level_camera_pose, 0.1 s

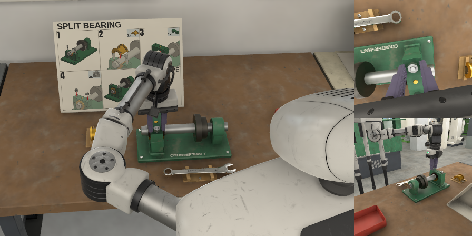R -32 908 934, 0 100 0, -98 0 -18, 26. Camera 1908, 2 68 73, 100 -3 0
R492727484500600500402500482026

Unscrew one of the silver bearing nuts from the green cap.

R492727484500600500402500482000
